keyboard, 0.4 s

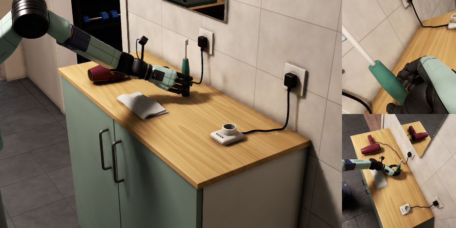R 43 665 1629, 67 42 62, 68 0 -73, 36, tips 15 21 125, 21 72 125, 4 72 125, -13 72 122, -28 75 109. Camera 731, 0 44 90, 100 1 0

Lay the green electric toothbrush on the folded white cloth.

> x25 thumb 0 5 0 index 0 -6 0 middle 0 -5 0 ring 0 -6 0 little 0 -5 0
